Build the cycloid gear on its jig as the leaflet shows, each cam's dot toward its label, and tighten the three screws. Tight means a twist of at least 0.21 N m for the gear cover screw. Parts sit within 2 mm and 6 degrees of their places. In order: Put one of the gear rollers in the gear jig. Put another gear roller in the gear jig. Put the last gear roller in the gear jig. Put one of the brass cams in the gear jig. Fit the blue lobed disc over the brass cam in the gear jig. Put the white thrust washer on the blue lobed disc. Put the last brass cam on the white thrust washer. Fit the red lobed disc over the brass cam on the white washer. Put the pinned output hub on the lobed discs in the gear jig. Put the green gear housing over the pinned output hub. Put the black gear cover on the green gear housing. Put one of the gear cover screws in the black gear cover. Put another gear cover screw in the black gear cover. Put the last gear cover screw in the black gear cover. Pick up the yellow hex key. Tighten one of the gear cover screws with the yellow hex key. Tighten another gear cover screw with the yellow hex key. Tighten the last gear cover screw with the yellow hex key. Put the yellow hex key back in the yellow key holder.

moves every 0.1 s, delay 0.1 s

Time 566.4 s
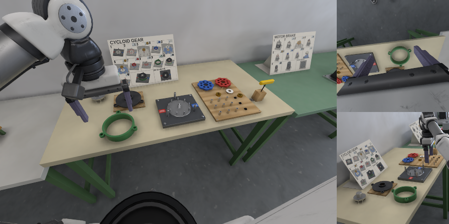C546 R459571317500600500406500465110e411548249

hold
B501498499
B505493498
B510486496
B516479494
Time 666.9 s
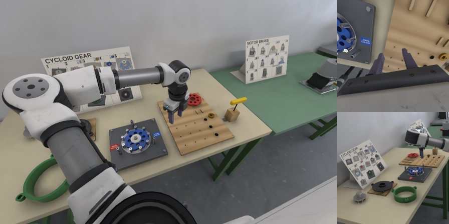C546 R513617354500600499563501577050e436549307

R548500520500485500500
R548500520500484500500
R548500520501484500500
R548500520501485500500
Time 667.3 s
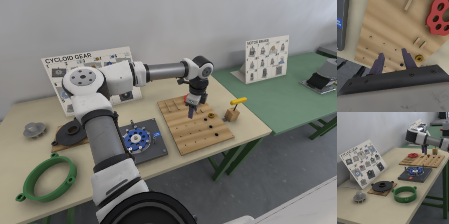C546 R534617363499600499544501590048e454552321

R547503520501485500503
R542513518501487499500
R535523515501489499500
R521526509500493500500
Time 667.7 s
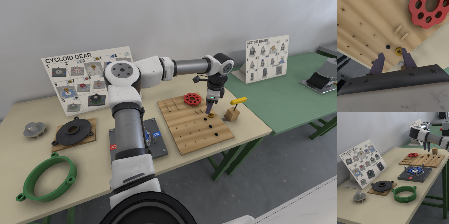C546 R553619371500600500524500597048e473553330

R509523504500497500503
R501514502501500499495
hold
R499500500500500500500
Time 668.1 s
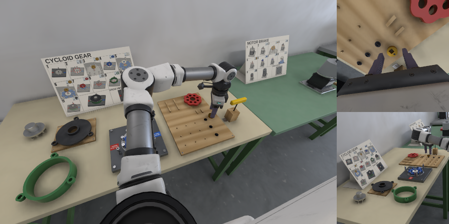C546 R559629373500600500517500598051e479558333

R500500500500500500505
R500500500500500500500
hold
hold
hold
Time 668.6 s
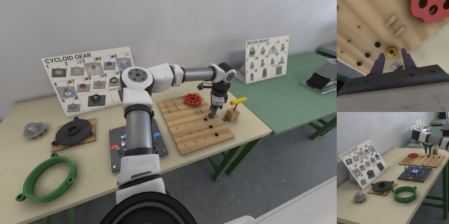C546 R559629373500600500517500598046e479558333

R501504499
R501509498
R501511498
R501510499
hold
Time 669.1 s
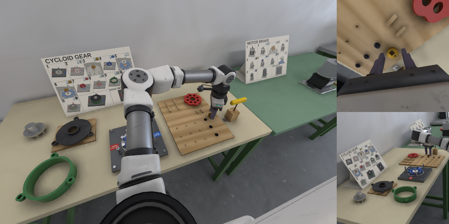C546 R559632373500600500517500598046e479560333

R500502500
hold
R500500500500500500460
R500500500500500500460
R500500500500500500460
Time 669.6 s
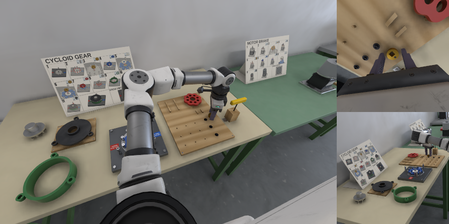C546 R559633373500600500517500598046e479560333

hold
R500500500500500500467
hold
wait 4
R499489499
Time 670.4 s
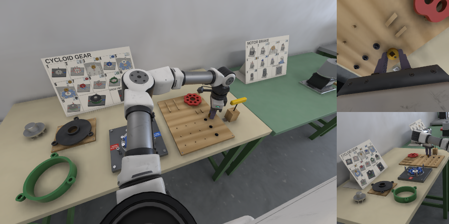C546 R559633373500600500517500598030e479560333

R497476499500502500500
R489465495500511500500
R478463491500522500500
R464472486500534500500
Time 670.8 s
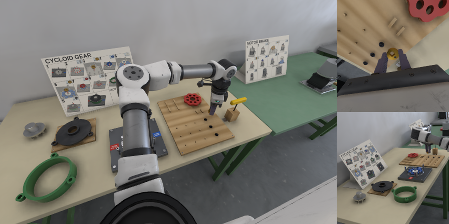C546 R556622371500600500528500596030e477556331

R454485481499543500500e454499484
R450494479499547500500e450506481
R449499479499548500500
R449500479500549500500
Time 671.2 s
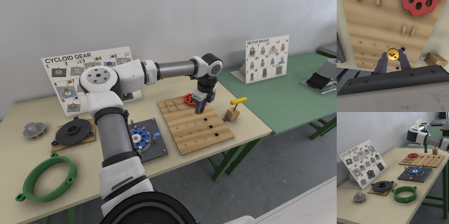C546 R537616364500600500579499561030e458553324

R449500479500549500500
R449500479499549501500
R449501479499549501500
R449500479499549500500
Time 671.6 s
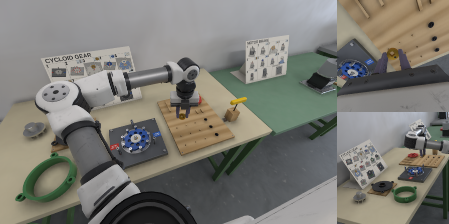C546 R515616355500600500600500493030e438557312

R449500479499549500500
R449500479500549500500
R449500479500549500500
R449500479499549500500e471519454
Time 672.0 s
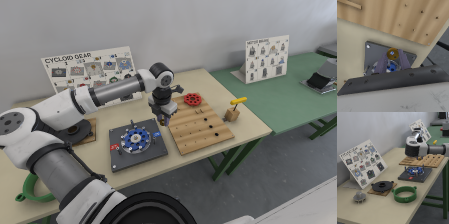C546 R493616346500600501571500429030e421563295

R449500479499548501500e475521454
R451502480499547500500e479517453
R455504481499544500500e483501451
R468510486500532500500e491498465
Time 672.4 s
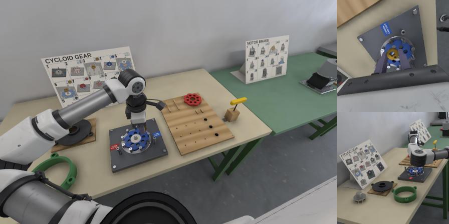C546 R472617337501600500509500400030e410571275

R482515493500518501500e495504481
R493512498500508501500e498504493
hold
R500499500500500500500
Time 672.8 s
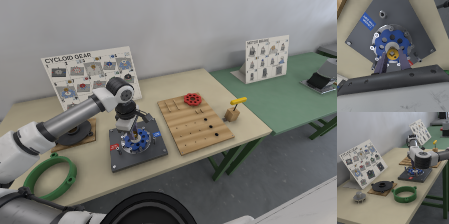C546 R465621334500600500484500401030e408572264

hold
R500501500
R500504500
R500506500
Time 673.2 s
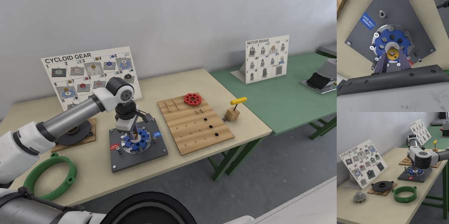C546 R465622334500600500484500401030e408572264

R501507500
R501507500
R500506500
R500505500
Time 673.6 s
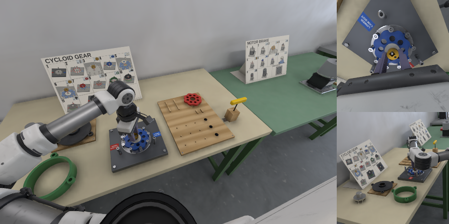C546 R465625334500600500484500401030e408573264

R500503500
hold
hold
R500503500
R500505500500500500515
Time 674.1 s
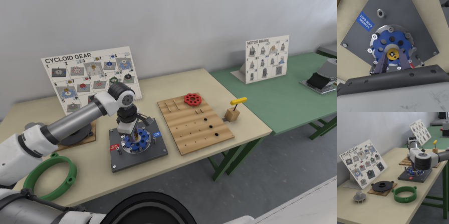C546 R465626334500600500484500401030e407574264

R500504500500500500510
hold
hold
hold
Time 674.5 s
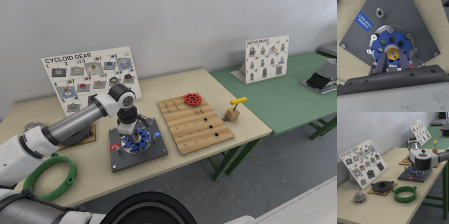C546 R465627334500600500484500401031e407574264

hold
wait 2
R500489500
R501480501500500500503
R507477506
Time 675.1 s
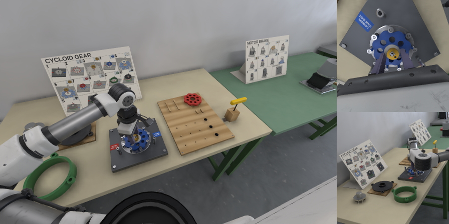C546 R465625334500600500484500401040e407574264

R514480514500499500510
R525488524500498500500
R533495531500498500508
R537499534500498500500
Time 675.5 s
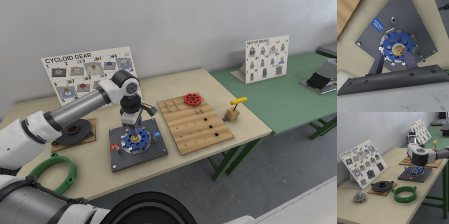C546 R471617340500600500486500401050e410568273

R537500535500498500508
R537500536500497500500
R538500536500497500507
R538500536
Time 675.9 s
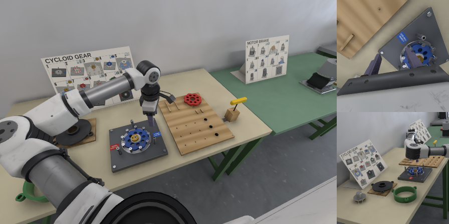C546 R487617354500600499489499401066e420566294

R537500535501498499508
R537500535501498499500
R537500536501498500507e537503535
R538500536501498500500
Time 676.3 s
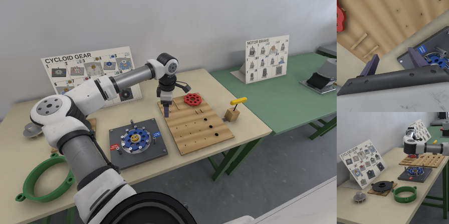C546 R503617370500600499492499400081e434565311

R537500536501497500508
R537500535
R537500535501498500508
R537500536501498500500
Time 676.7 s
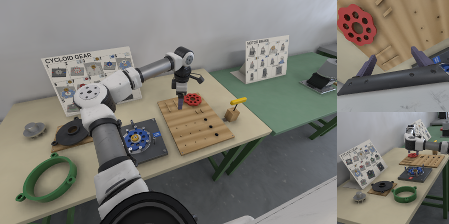C546 R519617385500600499496499400096e452566324

R537502536501498500505
R534510533501498500500
R528518528501498500500
R517522518
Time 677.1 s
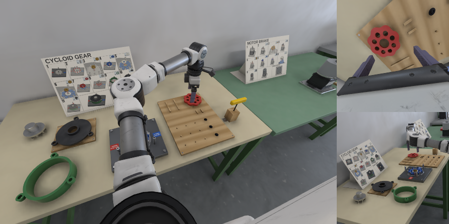C546 R535619399500600499499499400109e474567333

R508521509
R501513503
hold
hold
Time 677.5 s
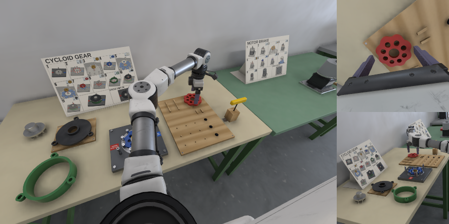C546 R540627404500600500500500400109e481571335

R500500500
R500501500
R502504499
R504508498
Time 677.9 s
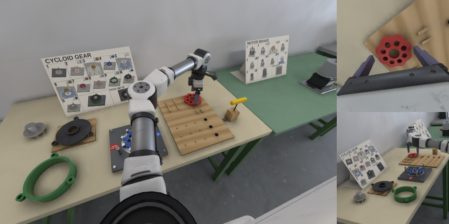C546 R540627404500600500500500400109e481571335

R504511499
R502510500
R500506500
hold
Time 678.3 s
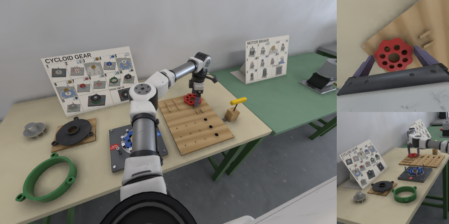C546 R541631404500600500500500400109e482573335

hold
R500500500500500500460
R500500500500500500460
R500500500500500500460
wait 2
R500500500500500500490
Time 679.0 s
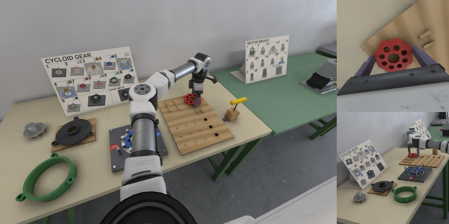C546 R541631404500600500500500400102e481573335

R500500500500500500490
R500500500500500500490
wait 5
R500489500
R498477498
R489468490
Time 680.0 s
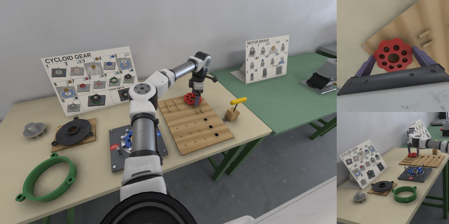C546 R541628404500600500500500400102e481572335

R479467480
R469477471
R464488465
R460496463
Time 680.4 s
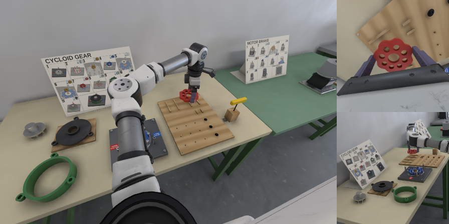C546 R531617394500600501500501400102e469566332

R460499462
R460500461
R460500461e455503471
R460500462
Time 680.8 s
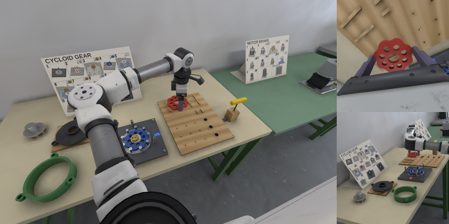C546 R514617378500600501500501400102e448564321

R460500462
R460499462
R460499462
R460500462
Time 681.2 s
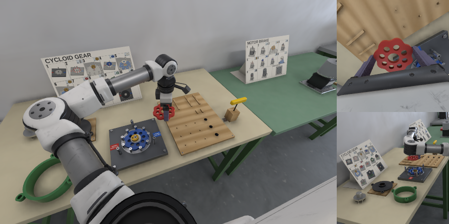C546 R498617362500600501500501400102e430565306

R460500462
R461500462
R461500462
R462501463
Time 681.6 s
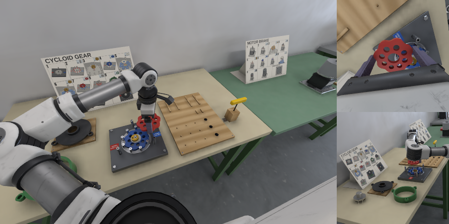C546 R481617346500600501500501400102e416566287

R464503466
R475509476
R487514487
R495512495499500500500
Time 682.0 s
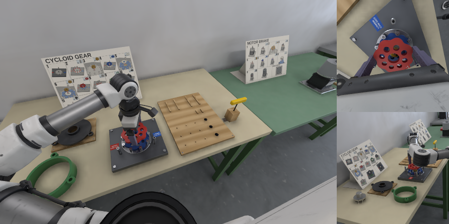C546 R468619335500600501500501400102e409569267

hold
hold
hold
R501503501
R502507500
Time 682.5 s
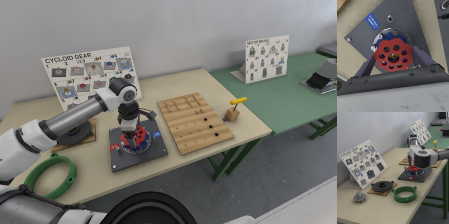C546 R467622334500600500500500400102e408570266

R502508500
R501506500
hold
R500501500
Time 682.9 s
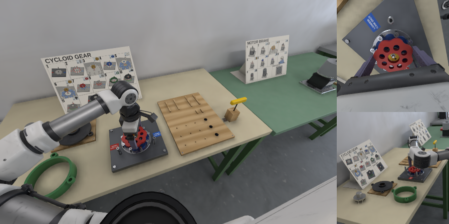C546 R468625334500600500500500400102e408571266

hold
hold
R500503500
R500507500500500500514
R500506500500500500507
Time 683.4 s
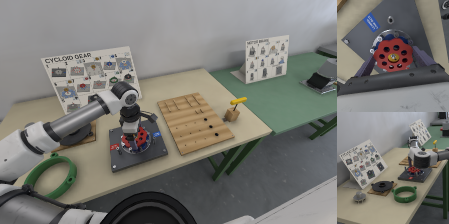C546 R468625334500600500500500400102e408572266

hold
hold
hold
hold
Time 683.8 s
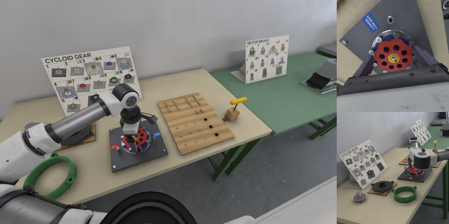C546 R468627334500600500500500400109e408573266

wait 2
R500489500
R498479500500499500500e500494499
R489476501501494501500
R476481502501487501493
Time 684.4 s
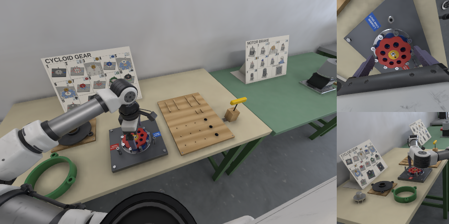C546 R467621334500600500502500400109e408571266

R461488504501478502500
R451495505502471502489
R446499506503468502500
R445500507503468502484
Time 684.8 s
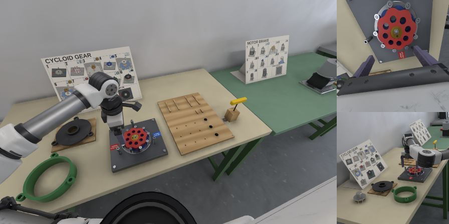C546 R450617336497600502536503407109e407568258

R445500506503469502500
R445500506504469502489
R445500506504468502500
R445500506504468502496
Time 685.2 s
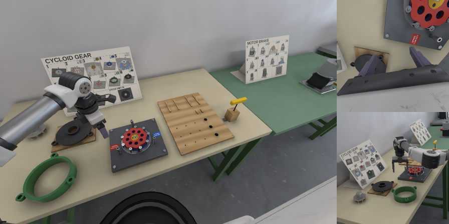C546 R426617338494600505574508433088e406567249

R446499507505469502500
R445499507505469502495
R445500506505469501500e499506500
R445500506506469501496e499507503
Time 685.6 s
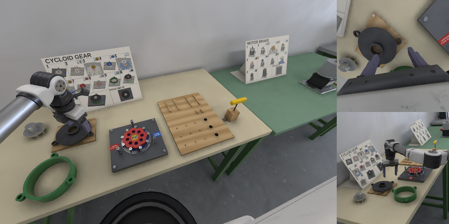C546 R403617341489599507596512475079e406567246

R446500507506469500500e500503505
R446500507506468500495e500503509
R446500507507469501500e500503511
R446500507507469501496
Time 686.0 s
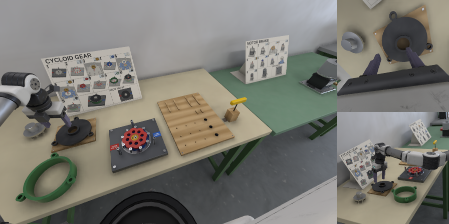C546 R379617343486599509597512522070e406569249

R445500507508469500500
R445499508508469500496
R447501507508470500500
R451501507508472499500
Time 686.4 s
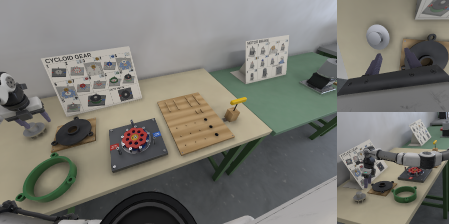C546 R356617346481597512577507564062e407570256

R461503506506478500500
R473504505504485500500
R486504503502492501500
R496502502501498501503
